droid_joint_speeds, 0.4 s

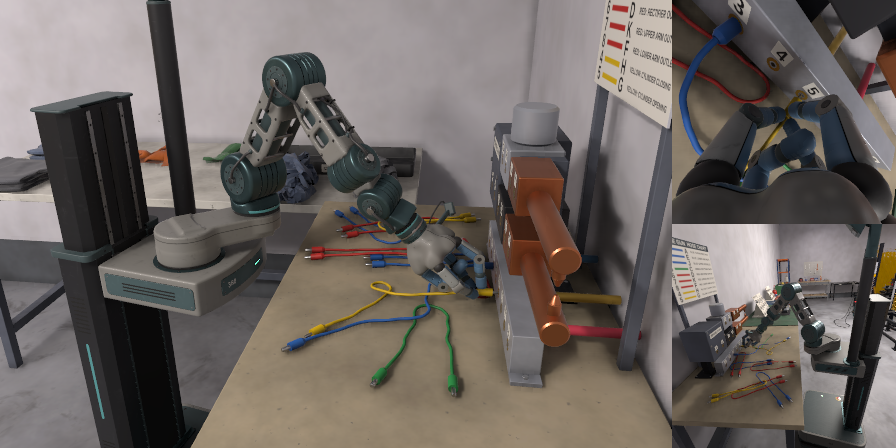R joints -50 71 26 119 -23 -3 62, 667 76 40, 68 16 -72, 23 -97 0, 3, tips 0 -10 158, 21 0 157, 0 11 157, 23 0 98. Torso joints 555. Base. Camera 800 -962 601, -35 86 -38, 93 36 -2

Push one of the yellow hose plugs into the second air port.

[0.03, -0.12, 0.08, -0.16, 0.06, 0.04, 0.10, 1.00, 0.000, -0.043, 0.024, 0.025, 0.000, 0.007, 0.000, 0.000, -0.001, 0.000, 0.000, 0.000, 0.000, -0.001, 0.000, -0.001]
